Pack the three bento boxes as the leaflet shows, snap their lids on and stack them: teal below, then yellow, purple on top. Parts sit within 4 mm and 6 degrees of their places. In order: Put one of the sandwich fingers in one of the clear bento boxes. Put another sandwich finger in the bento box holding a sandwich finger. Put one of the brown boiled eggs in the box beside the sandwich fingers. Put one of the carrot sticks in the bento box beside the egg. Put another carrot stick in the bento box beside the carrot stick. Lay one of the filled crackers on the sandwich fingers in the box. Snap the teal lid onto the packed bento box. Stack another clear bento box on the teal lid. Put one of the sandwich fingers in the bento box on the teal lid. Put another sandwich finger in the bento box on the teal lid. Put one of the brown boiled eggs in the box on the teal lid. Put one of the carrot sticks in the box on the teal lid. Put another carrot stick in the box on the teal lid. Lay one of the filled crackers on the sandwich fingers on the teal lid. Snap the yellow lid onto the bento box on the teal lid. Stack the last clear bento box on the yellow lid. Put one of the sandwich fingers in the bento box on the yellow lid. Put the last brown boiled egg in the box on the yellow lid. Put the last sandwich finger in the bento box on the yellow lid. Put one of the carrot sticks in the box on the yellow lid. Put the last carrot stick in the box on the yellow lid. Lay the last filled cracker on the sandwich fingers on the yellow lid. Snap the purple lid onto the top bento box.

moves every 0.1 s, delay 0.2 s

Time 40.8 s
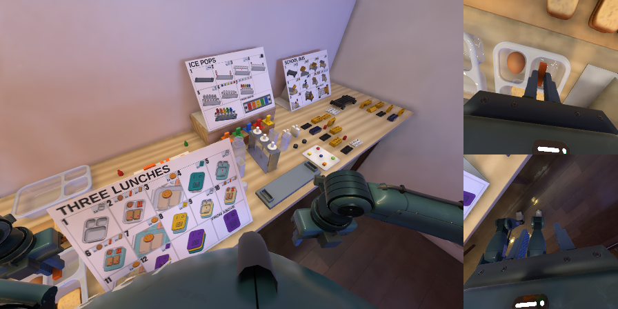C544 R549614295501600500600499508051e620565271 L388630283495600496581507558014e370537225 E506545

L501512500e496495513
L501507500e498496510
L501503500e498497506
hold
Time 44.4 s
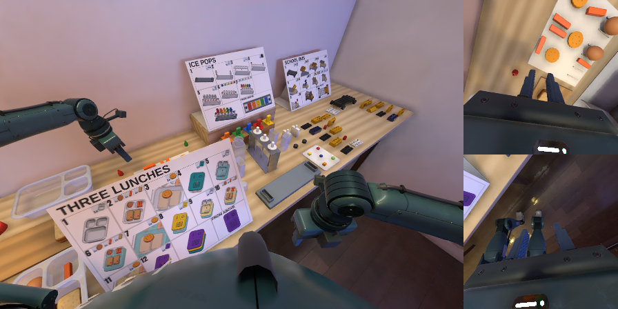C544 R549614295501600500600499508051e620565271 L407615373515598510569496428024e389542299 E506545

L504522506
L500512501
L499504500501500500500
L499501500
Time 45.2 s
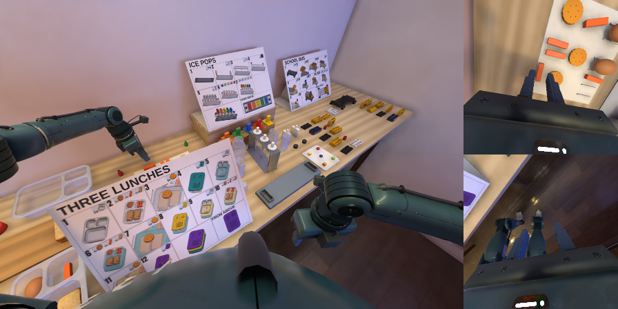C544 R549614295501600500600500508051e620565271 L413625381518598512559499419024e395548303 E506545

L497524498500499501500
L498526500
L500521501
L501514501
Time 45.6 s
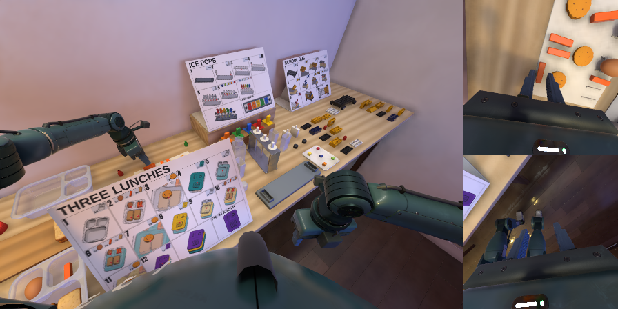C544 R550614295501600500600499508051e620565271 L412633380517598512560499420024e397552304 E506545

L501506501500500500487
L500502500
hold
hold
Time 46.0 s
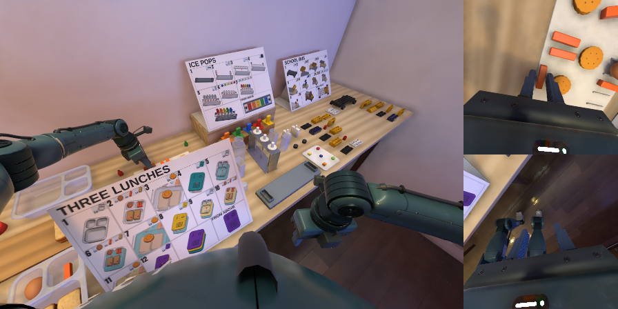C544 R549614295501600500600499508051e620565271 L412637381517598512560499420014e399554305 E506545

L500498500
L499486500500500500496
L498472499500501500500e489481497
L494459492500505500500
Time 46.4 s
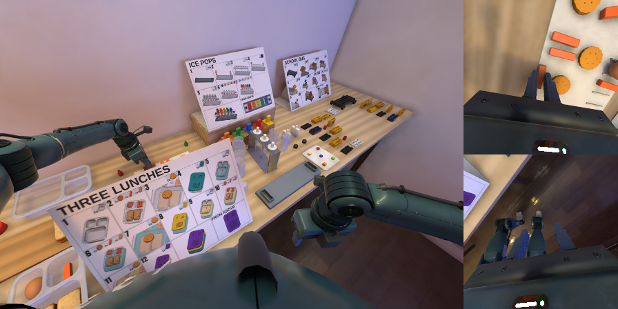C544 R549614295501600500600499508051e620565271 L412635381517598512560499420014e398553304 E506545

L489454482500509501500
L479463468500516502500
L470478456499523503500
L467490449499527502500
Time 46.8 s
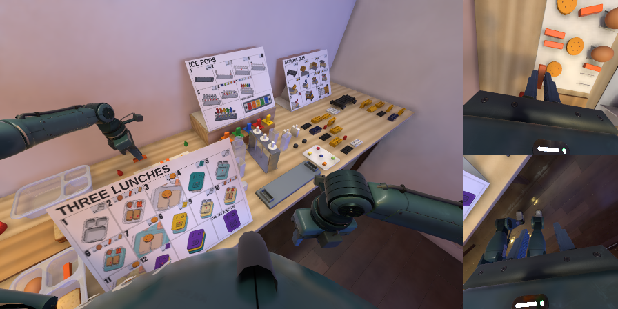C544 R549614295500600500600500508051e620565271 L407617373516598510548501412014e386542296 E506545

L469498446498528502500
L473501443498528502500
L476500441498529501500
L481499440499529501500
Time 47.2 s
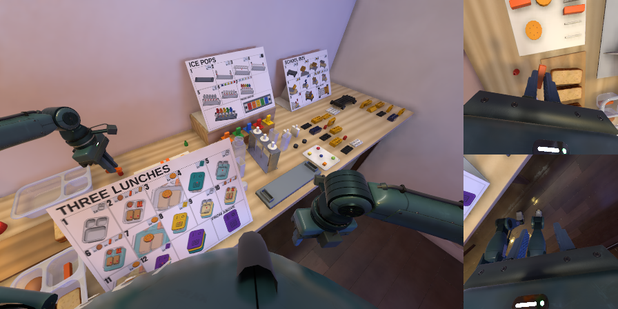C544 R549614295500600500600500508051e620565271 L394615349515599502508501400014e374539277 E506545

L486499438499529500500
L494500437498529499500
L500500437498529499500e494494453
Re500502500 L505501435498528499500e498496450
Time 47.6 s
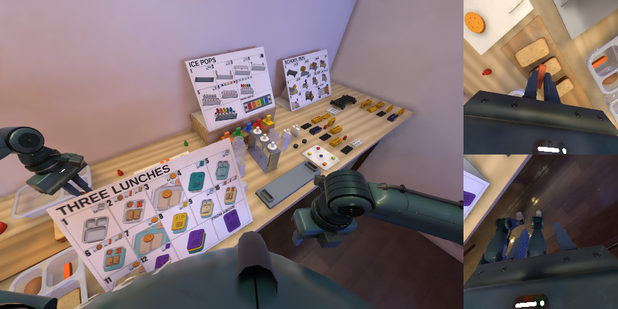C544 R550614295501600500600500508051e620565271 L388614322514599494464499407014e368536255 E506545

L509502436498527498500e501496452
L512507438498526497500e504494457
L511513444497524497500e505493465
L507518464498516498500
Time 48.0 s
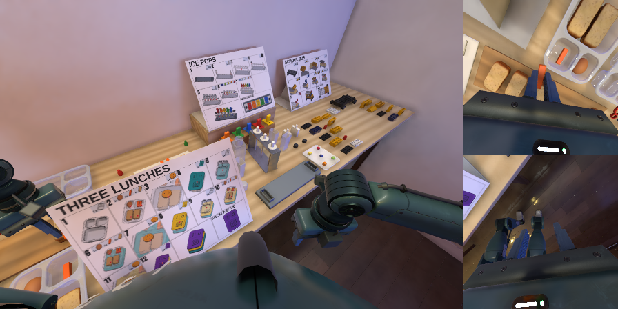C544 R550614295501600500600499508051e620566271 L391616294512598487429499429014e368534234 E506545

L503519483499508499500
L501513495
L500506499
hold
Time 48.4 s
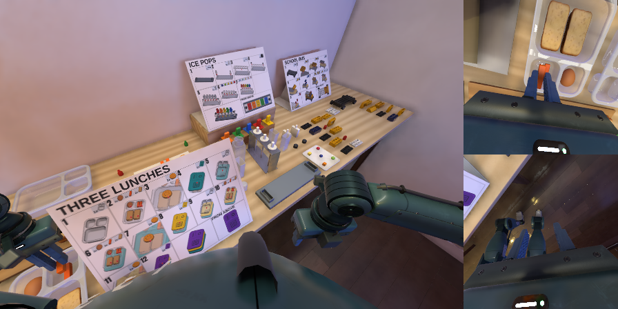C544 R549614295501600500600499508051e620566271 L394623284511598483419499442014e369533230 E506545

hold
hold
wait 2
L499508501
L498517502
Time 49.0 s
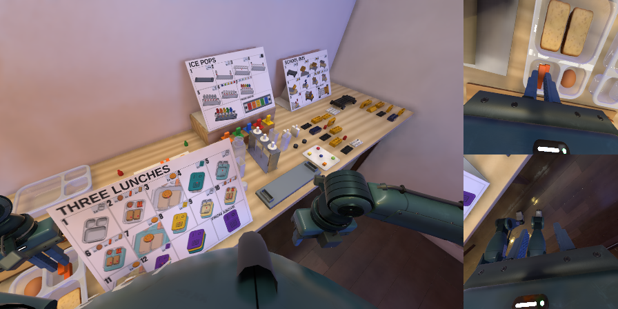C544 R549614295501600500600499508051e620566271 L393623284511598483419499441014e369533230 E506545

L498522502
L498522501
L499517500
L500511500
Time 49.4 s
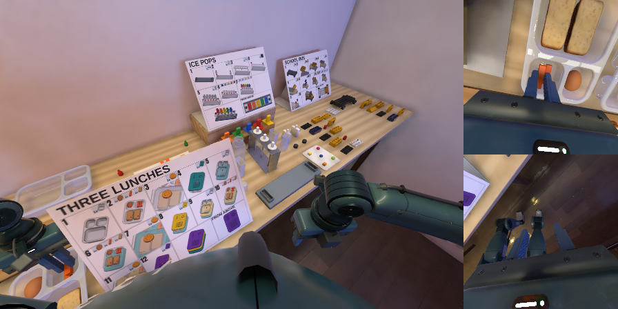C544 R549614295501600500600499508051e620566271 L393632285511598483419499441014e368534236 E506545

L500506500
L500503500
hold
L501501500
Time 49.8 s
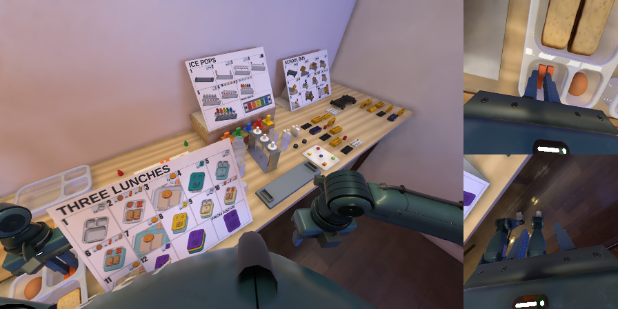C544 R549614295501600500600499508051e620566271 L393635285511598483419499441014e368534239 E506545

hold
L500500500
L500499500500500500514
L500500500500499500505
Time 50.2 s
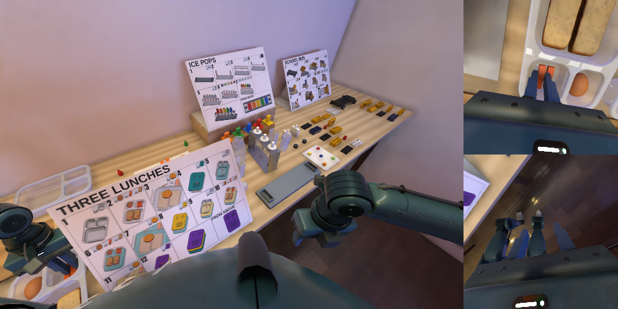C544 R549614295501600500600499508051e620566271 L393636285511598483419499441014e368534239 E506545

L500500500
hold
L500499500
L500495500
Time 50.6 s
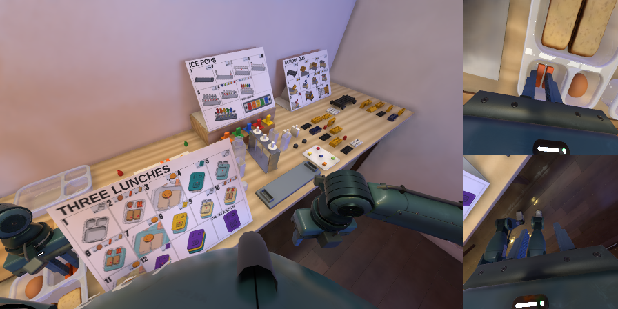C544 R549614295501600500600499508051e620566271 L393636285512598483420499441019e368534239 E506545

L499488501
L500474502e502499482
L502463507e503501482
L508465525502499501500
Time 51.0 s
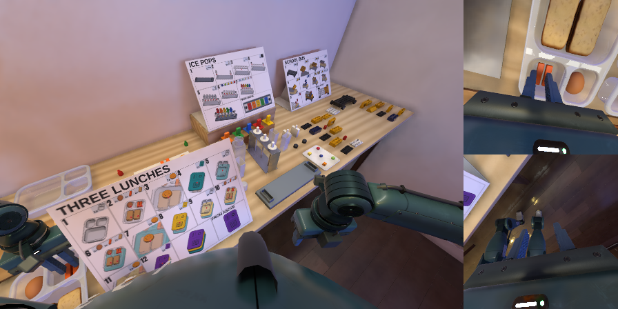C544 R550614295501600500600499508051e620566271 L393629285511598483420499441019e368534234 E506545

L513474545503499502540
L516487558503498502500
L517497562503497503500
L518500564503498503500
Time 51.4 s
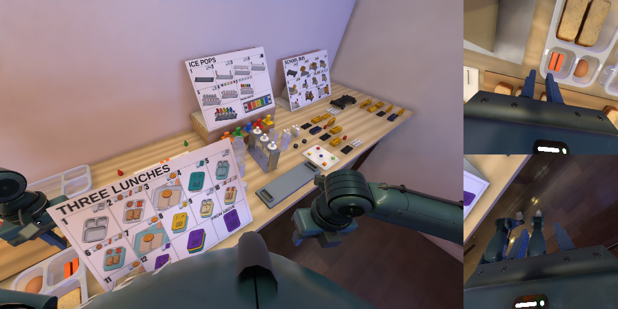C544 R549613295501600500600499508051e620565271 L397618302509599487421500439030e367535244 E506545

L519499564503498503500
L519500564504497503500
L518501562505497503500e519502554
L517500562504498503500
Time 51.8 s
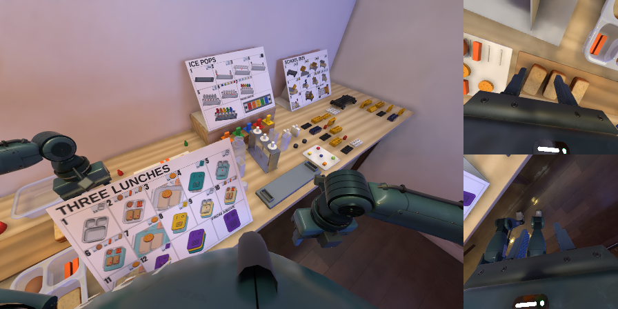C544 R549613295501600500600499508051e620565271 L406617331505599491423499436059e372539271 E506545

L517499565504498503500
L517506564504498503500
L515514557504498503500
L509522538504499502500
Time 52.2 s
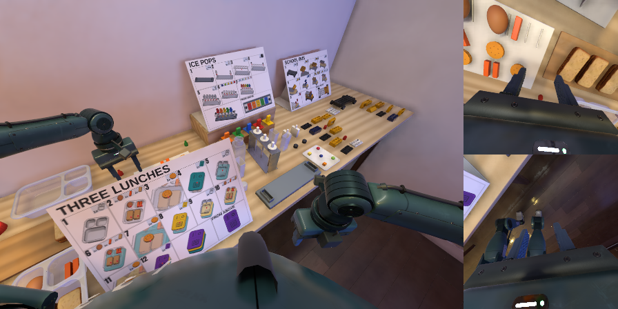C544 R549614295501600500600499508051e620566271 L413618358501600496426499433059e385541294 E506545

L502525517e516509515
L499517506
L499506502
L499502500
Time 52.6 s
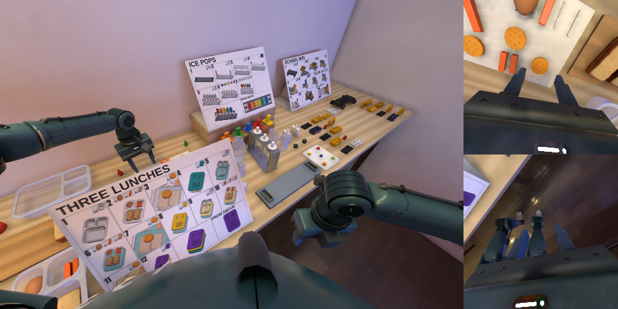C544 R549614295501600500600499508051e620565271 L416627369500600499426500433059e394545303 E506545

hold
L500500500500499500500
hold
hold
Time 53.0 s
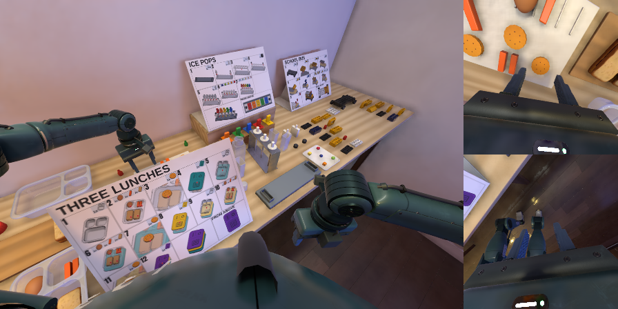C544 R549614295501600500600499508051e620565271 L416627369500600500427500432059e394545303 E506545

L501512500
L502523499
L501525499
L500520500
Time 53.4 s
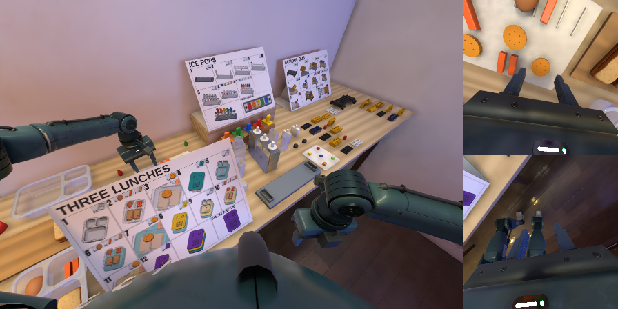C544 R549614295501600500600499508051e620565271 L416632369500600500427500432059e395548303 E506545

L500513499
L500507499500501500481
hold
hold
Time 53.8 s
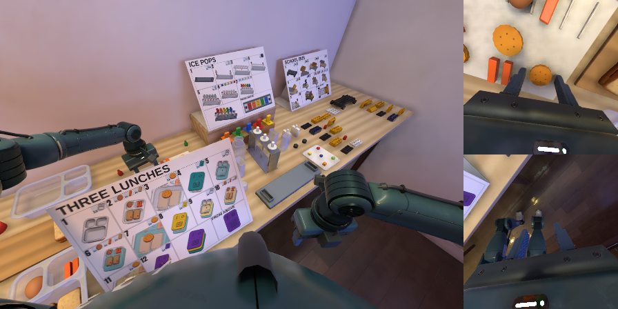C544 R549614295501600500600499508051e620565271 L416639369500600500426500432054e397551304 E506545

L500500500
L500498500
L500485499
L502470499
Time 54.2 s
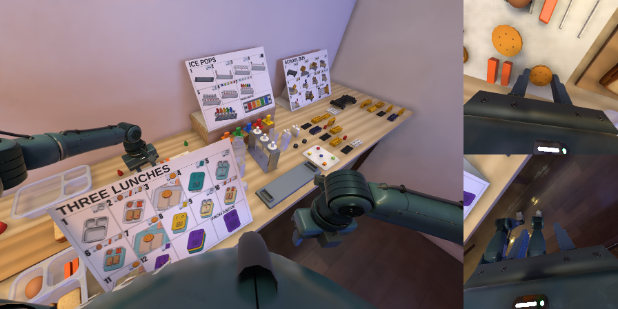C544 R549614295501600500600499508051e620565271 L417638369500600500426500433043e397551304 E506545

L512457497500502500500
L525452493500505500500e492476497
L541463488500509500500e499480502
L554479483499512500500e506489506
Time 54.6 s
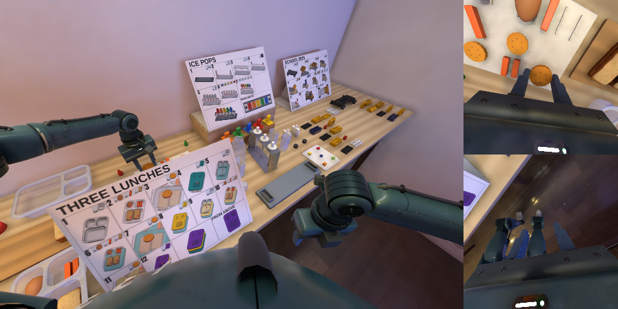C544 R550614295501600500600499508051e620565271 L422621367500600500424500435043e392543302 E506545

L559490482499513500500e514496513
L557494483500513500500e517499514
L544497486500511500500e514500511
L532498490500507499500e512499509
